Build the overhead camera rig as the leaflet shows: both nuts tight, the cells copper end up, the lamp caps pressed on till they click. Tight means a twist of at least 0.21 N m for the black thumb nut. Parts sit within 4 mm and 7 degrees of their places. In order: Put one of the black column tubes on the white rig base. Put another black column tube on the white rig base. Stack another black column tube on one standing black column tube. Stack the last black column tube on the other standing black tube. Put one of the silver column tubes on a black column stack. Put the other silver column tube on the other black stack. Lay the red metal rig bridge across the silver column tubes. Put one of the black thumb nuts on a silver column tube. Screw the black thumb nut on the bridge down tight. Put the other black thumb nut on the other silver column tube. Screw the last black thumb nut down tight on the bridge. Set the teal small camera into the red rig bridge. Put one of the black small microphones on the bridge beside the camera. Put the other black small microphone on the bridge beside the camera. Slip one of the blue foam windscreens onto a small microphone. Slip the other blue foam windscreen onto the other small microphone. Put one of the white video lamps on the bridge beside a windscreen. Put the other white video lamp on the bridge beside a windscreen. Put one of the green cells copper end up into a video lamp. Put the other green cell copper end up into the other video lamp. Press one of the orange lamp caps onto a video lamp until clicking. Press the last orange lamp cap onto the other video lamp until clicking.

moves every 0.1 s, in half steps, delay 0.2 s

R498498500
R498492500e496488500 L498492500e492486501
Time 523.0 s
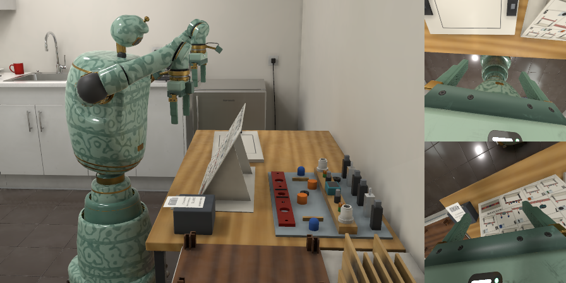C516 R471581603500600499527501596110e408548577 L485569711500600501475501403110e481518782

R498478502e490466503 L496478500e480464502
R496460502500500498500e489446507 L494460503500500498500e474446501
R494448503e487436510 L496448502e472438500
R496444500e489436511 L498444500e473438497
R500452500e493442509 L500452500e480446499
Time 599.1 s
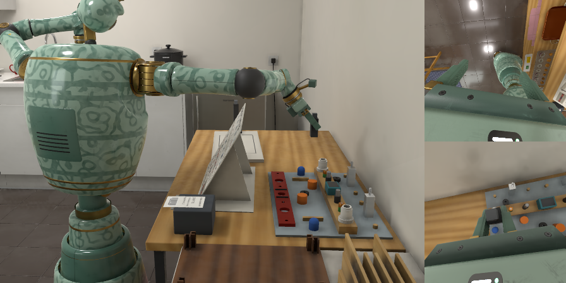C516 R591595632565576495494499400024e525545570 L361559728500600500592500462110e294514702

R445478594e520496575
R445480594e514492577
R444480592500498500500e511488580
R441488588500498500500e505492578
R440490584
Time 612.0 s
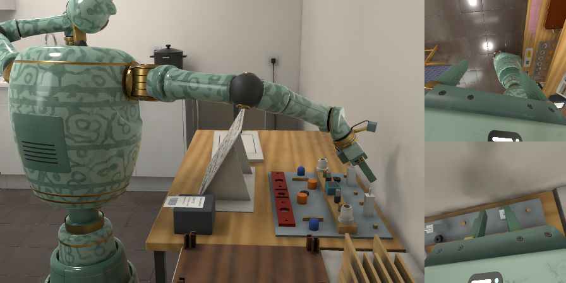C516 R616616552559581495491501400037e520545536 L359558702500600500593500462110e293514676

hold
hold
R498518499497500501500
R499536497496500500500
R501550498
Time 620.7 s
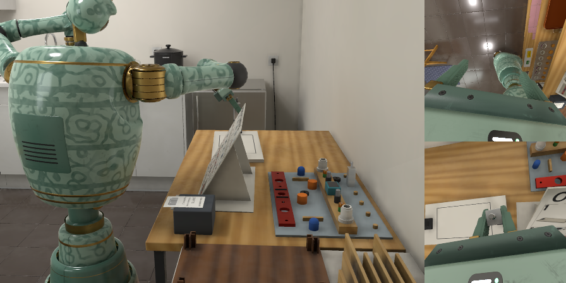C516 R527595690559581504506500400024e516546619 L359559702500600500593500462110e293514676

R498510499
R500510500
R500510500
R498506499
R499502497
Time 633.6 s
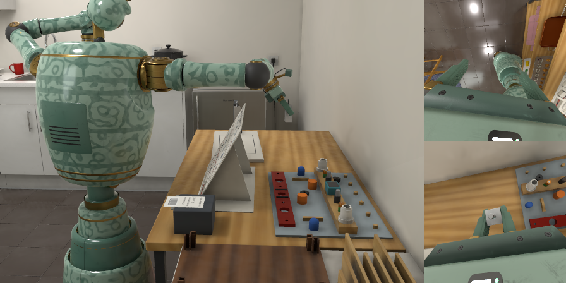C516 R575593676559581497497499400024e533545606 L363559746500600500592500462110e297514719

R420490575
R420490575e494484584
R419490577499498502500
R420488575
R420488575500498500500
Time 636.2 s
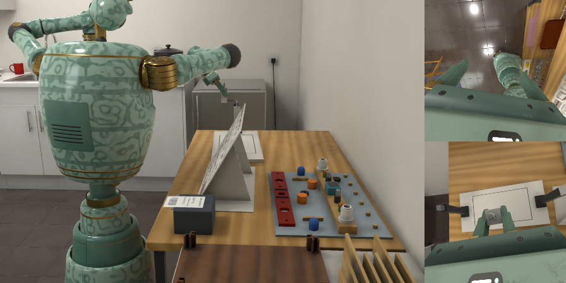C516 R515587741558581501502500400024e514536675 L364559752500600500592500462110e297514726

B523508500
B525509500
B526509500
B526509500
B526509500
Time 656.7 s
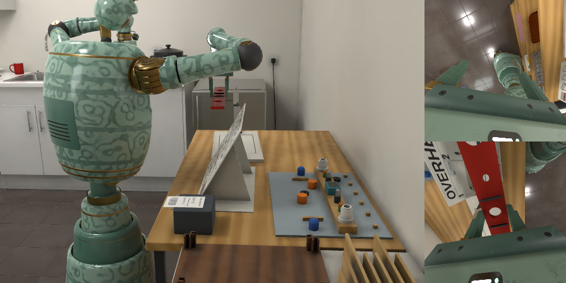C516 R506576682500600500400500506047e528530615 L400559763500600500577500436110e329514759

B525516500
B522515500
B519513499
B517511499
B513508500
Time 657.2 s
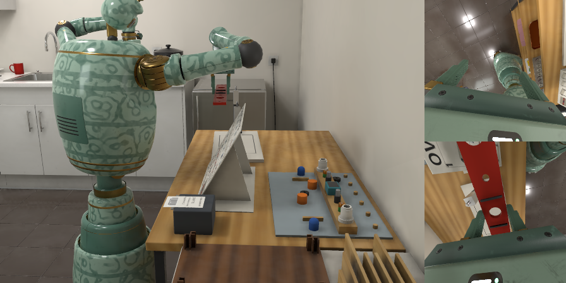C516 R508576698500600500400500506047e529530630 L402559779500600500577500436110e331514774

B509506500
B505503500
hold
hold
hold
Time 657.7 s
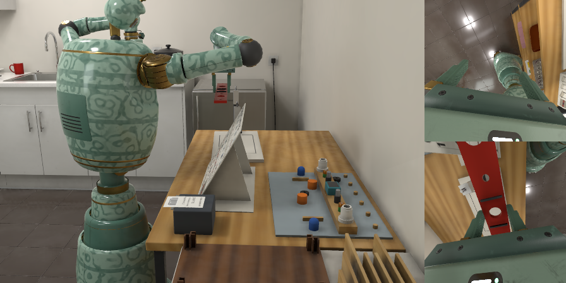C516 R508576704500600500400500506047e530530635 L403559785500600500577500436110e332514779

hold
hold
R507498515
R515498531
R524498548
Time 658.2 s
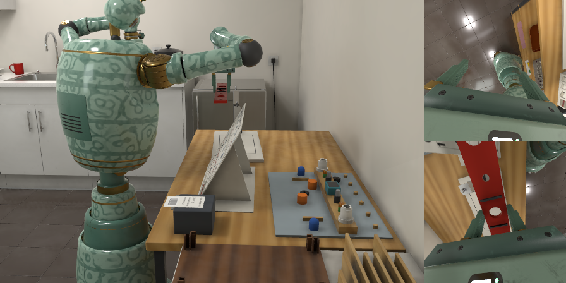C516 R508576703500600500400500506047e530530635 L403559785500600500577500436110e332514779

R529498559
R529498561
R529498561
R531498561
R531496561
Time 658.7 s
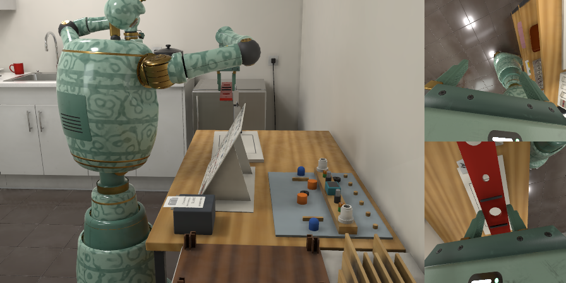C516 R515577716500600499400500506047e529530646 L403559784500600500577500436110e332514779

R531496561
R529498561504500498500
R525502554
R522506544
R514514527
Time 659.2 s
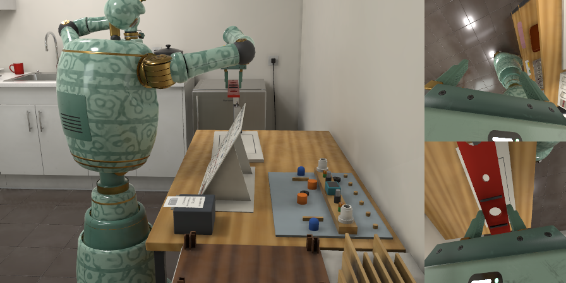C516 R523577732500600500400500506047e526531661 L403559784500600500577500436110e332514779

R505518510
R502510502
R500502498
hold
hold
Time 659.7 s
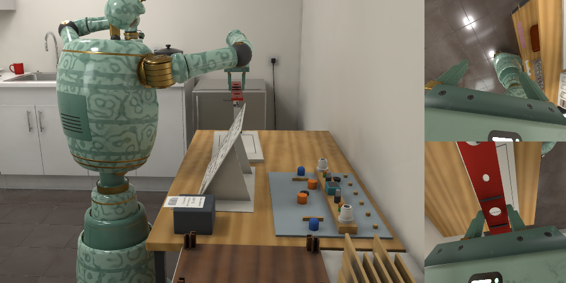C516 R526581739500600501400500506047e524534667 L403559784500600500577500436110e332514779

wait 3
R496500498
R496504496498500500500
R496506496
R498508498
R498508498
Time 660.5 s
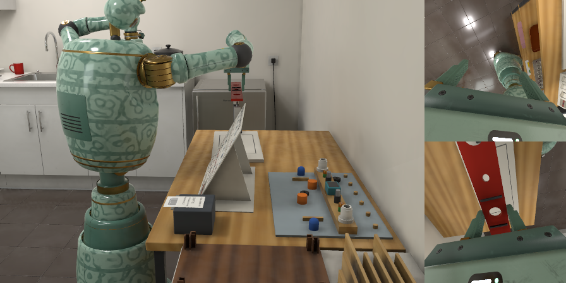C516 R526582738500600500400500506047e524534666 L403559784500600500577500436110e332514779

R498508498
R498508498
R500510500
R500508500
R500508498
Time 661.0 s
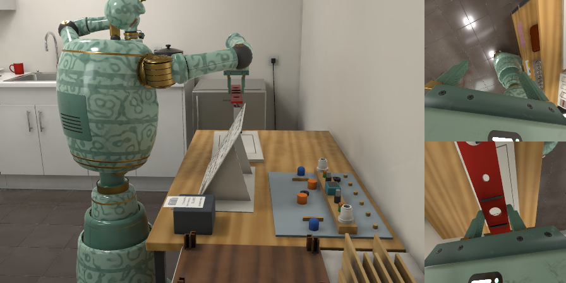C516 R526585738500600500400500506047e524536666 L403559784500600500577500436110e332514779

R498508498
R498508498
R498506500
hold
R500498498
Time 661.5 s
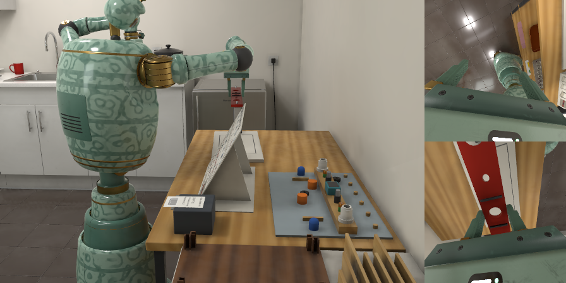C516 R526588738500600500400500505047e525538666 L403559784500600500577500436110e332514779

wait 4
R498500498500500500514
R498500498498500500510
hold
R500498500500500500500
R500496500
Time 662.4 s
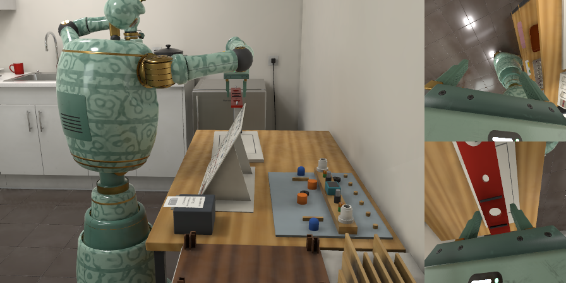C516 R526589738500600500400500505057e525538666 L403559784500600500577500436110e332514779

R500482500
R503464494500500500497
R514458473500496500500
R529460446500492500495
R543472423500490500500
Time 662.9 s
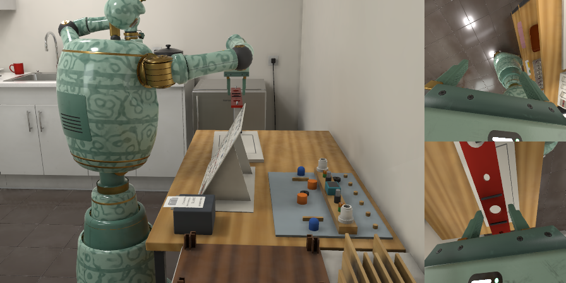C516 R526585738500600500400500505054e524536666 L403559784500600500577500436110e332514779

R552482408500488500495
R555494404500486500500
R553504404500484502500
R551518404498484502500
R548530406498486500500
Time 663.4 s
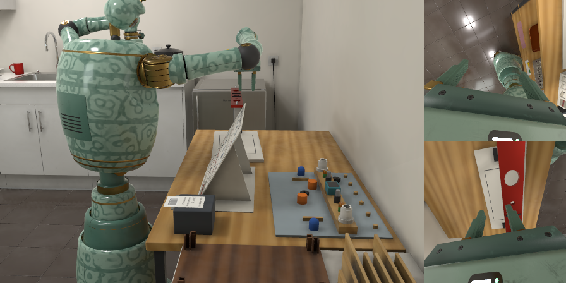C516 R539579716500600501400500494044e531536642 L403559784500600500577500436110e332514779

R546542410498486500500
R542550411500486500500
R542556411500486500500
R542558411500486500500
R542556413500486500500
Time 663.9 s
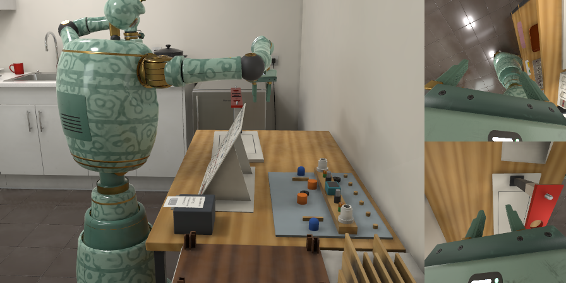C516 R551589691500600500402500481044e530544620 L403559784500600500577500436110e332514779

R542556413500488500500
R542556411500488500500
R544556411500486500500
R544556413500486498500
R542558413500486498500
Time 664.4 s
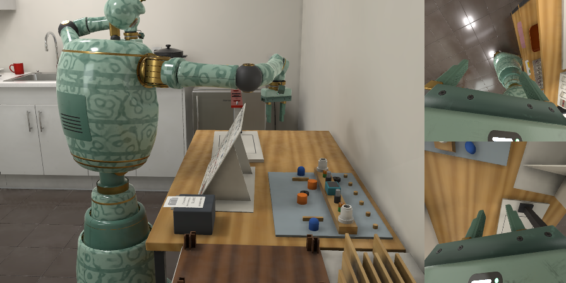C516 R563604667499600500405499468044e525548604 L403559784500600500577500436110e332514779

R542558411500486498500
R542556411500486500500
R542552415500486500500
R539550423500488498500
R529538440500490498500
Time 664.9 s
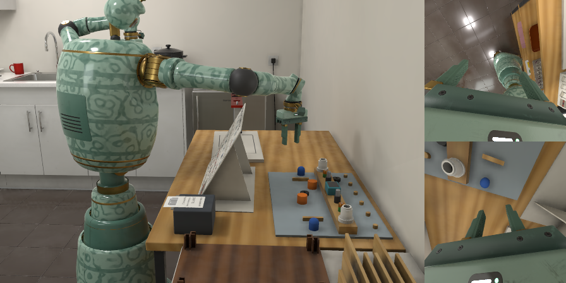C516 R573618646499600499410499457044e522549597 L403559784500600500577500436110e332514779

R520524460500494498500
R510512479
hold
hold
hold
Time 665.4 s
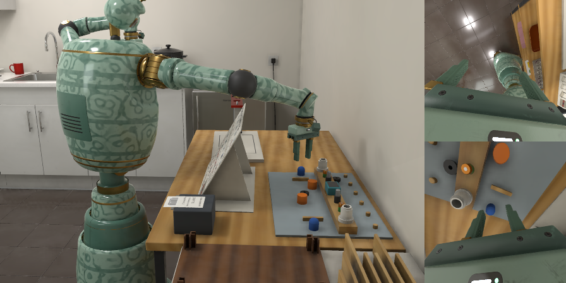C516 R580627631500600499413499450044e521550596 L403559784500600500577500436110e332514779

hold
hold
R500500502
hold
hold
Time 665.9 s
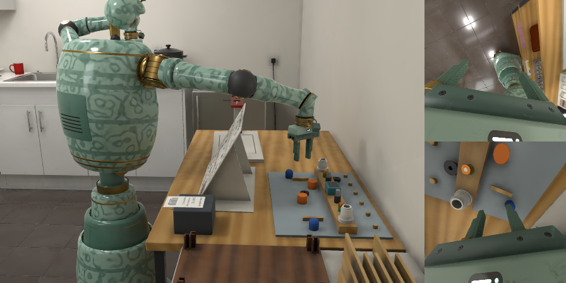C516 R580627631500600499413500450044e521550596 L403559784500600500577500436110e332514779

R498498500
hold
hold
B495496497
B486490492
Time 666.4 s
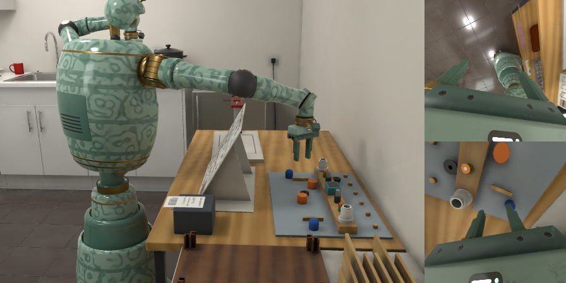C516 R580627632500600499413500450044e521550596 L403559784500600500577500436110e332514779

B477484486
B471480482
B468477480
B468477481
B471480483
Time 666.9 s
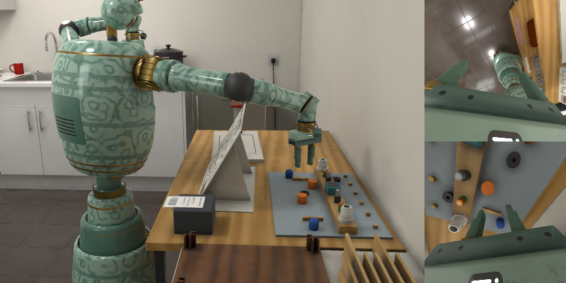C516 R577627611500600499411500454044e518550581 L407558771500600500574500433110e335514770

B478485487
B487491492
hold
hold
hold
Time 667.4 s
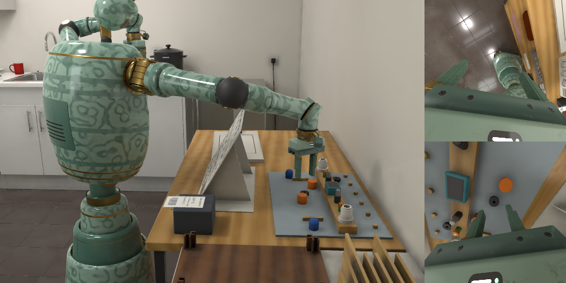C516 R573627588500600500409500459044e511550559 L411558756500600501571501429110e340514758

hold
hold
hold
hold
hold
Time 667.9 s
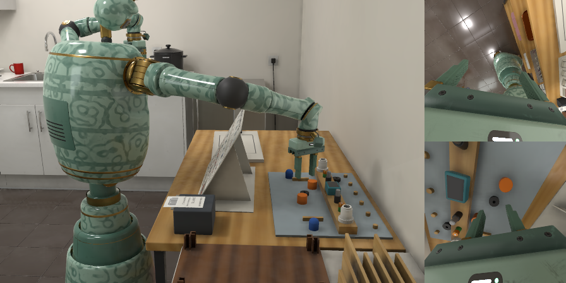C516 R573627588500600499409500459044e511550558 L411558757500600500571500429110e340514758

hold
Re504492502
R500498500
Re502486500
hold
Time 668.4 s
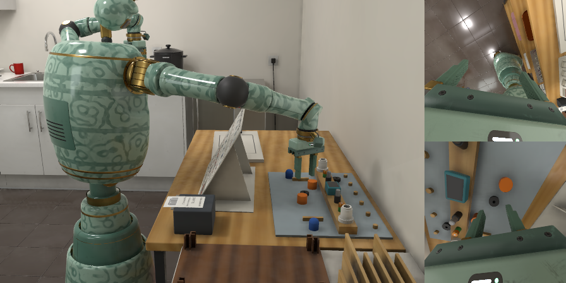C516 R573627589500600499409500459044e512550559 L411559757500600500571500430110e340514758

Re504488502
hold
Re504488502
hold
R502496500e502492502
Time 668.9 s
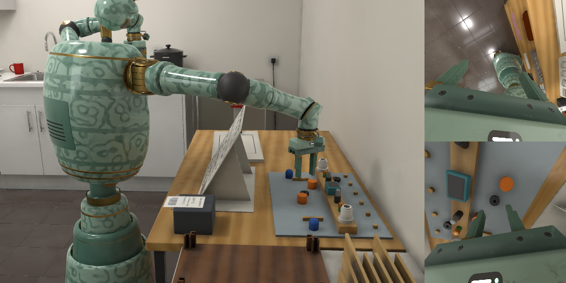C516 R573628589500600499409499459044e512547560 L411559757500600500571500430110e340514758

Re502492502
hold
R498500500
hold
hold
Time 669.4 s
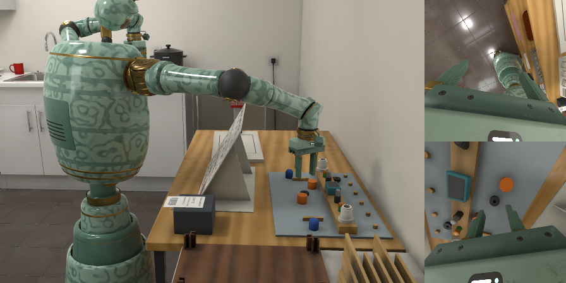C516 R573627589500600500409499459044e513545560 L411559757500600500571500430110e340514758

R500514498
R502532500
R502544500
R502542500e506518514
R500528500
R500512498500500498500
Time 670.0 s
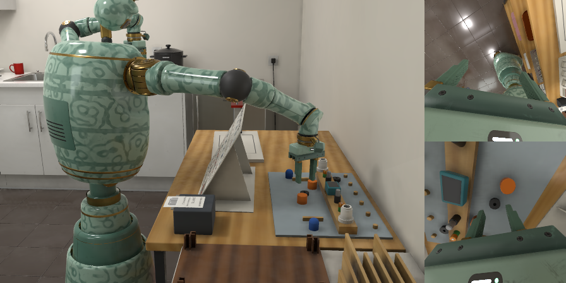C516 R573635589499600499409499458044e515547563 L411559757500600500571500430110e340514758

hold
hold
hold
hold
R498498498
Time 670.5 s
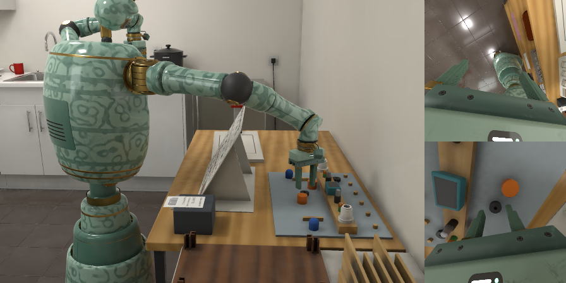C516 R574637589500600499409500458044e515548564 L411559757500600500571500430110e340514758

hold
hold
R498518500
R498536500
R498538500
R500528500500498500500
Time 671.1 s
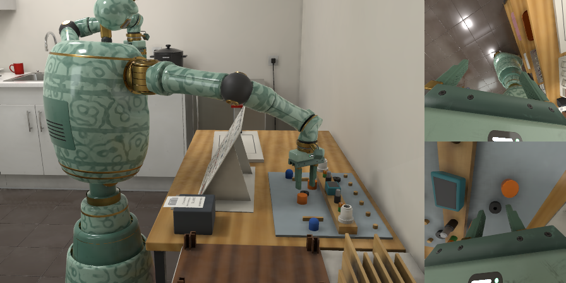C516 R573640589500600500409500458044e515549565 L411559757500600500571500430110e340514758

R500516500
hold
hold
R500498498500500500460
R498498498500500500460
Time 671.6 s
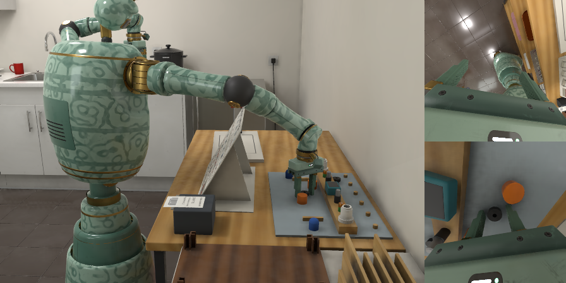C516 R573645589500600499409500457044e516551567 L411559757500600500571500430110e340514758

R498498500498500500471
hold
hold
hold
R500482500
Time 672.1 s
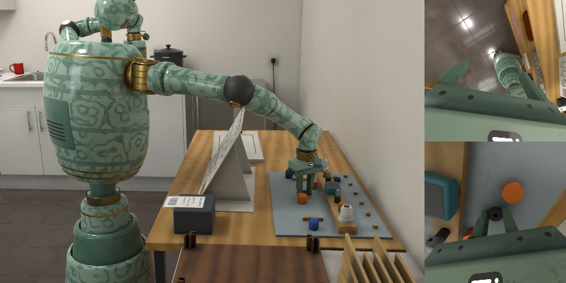C516 R573645588500600499409499458028e516551567 L411559757500600500571500430110e340514758

R500464502
R496442510
R492428522502496500500
R484424544500492502500
R478426566500490502500
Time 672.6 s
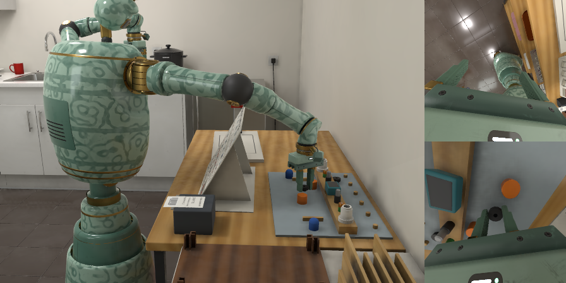C516 R573636590500600499410500457028e514548562 L411559757500600500571500430110e340514758

R478426576500488502500
R476426578500488502500
R476426576500488500500
R476426576500486500500e516474524
R476426578500486502500
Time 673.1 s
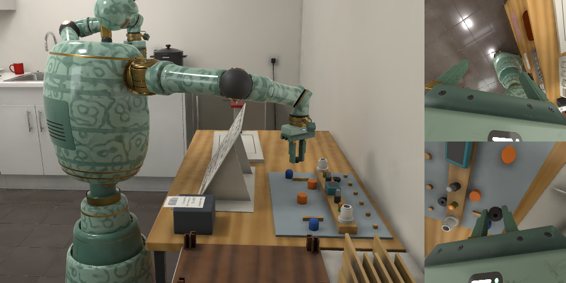C516 R568618606500600499414500450028e514545562 L411559757500600500571500430110e340514758

R474428578500488502500
R472432580500488502500
R470434580500488500500
R466438578500488500500
R462442580500488500500
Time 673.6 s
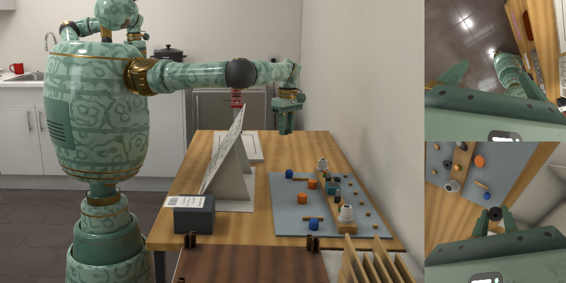C516 R561597629500600499421500439028e519536573 L411559757500600500571500430110e340514758

R460446582500488502500
R458448582500488502500e508460556
R454452582500488500500
R450456584500488500500
R448460584502488500500
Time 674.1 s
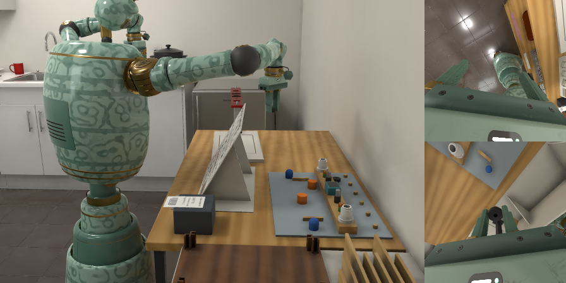C516 R553584649500600499427499432028e522529584 L411559757500600500571500430110e340514758

R448464584502488500500
R444470582500488500500
R442476578500488502500
R438488574502488500500
R434502568502488500500e490486558
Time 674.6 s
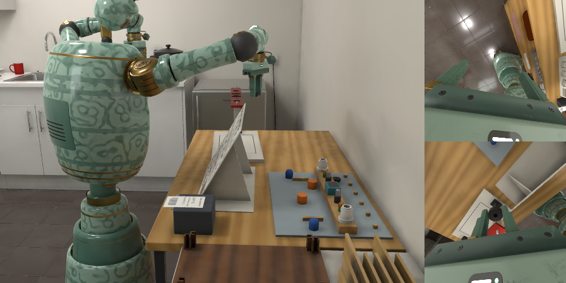C516 R539574672500600499435499424028e522521602 L411559757500600500571500430110e340514758

R434516560502488500500e490490554
R436522552502490500500e492500548
R448524536500492500500
R466520522500494502500
R482510510
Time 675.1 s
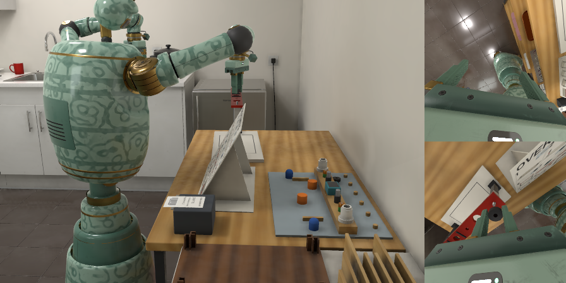C516 R522575690500600500444500417028e519518618 L411559757500600500571500430110e340514758

hold
hold
hold
R510500494500500498500
R522502488
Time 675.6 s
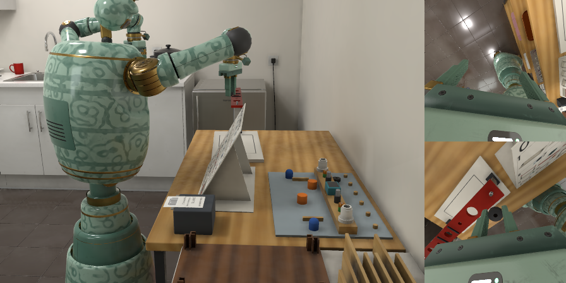C516 R517578693499600500446500416028e519519621 L411559757500600500571500430110e340514758

R530506482
R532510480500500498500
R524512486
R512514494
hold
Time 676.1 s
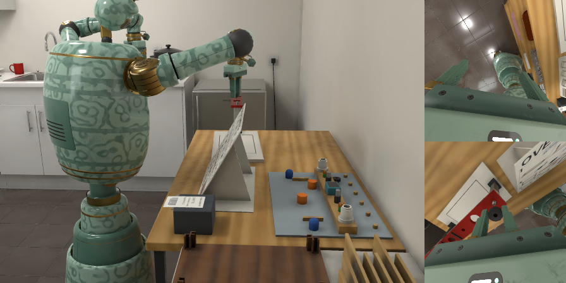C516 R523580690500600500446500416028e520521618 L411559757500600500571500430110e340514758

R500502498
hold
hold
R498500500
R498504500
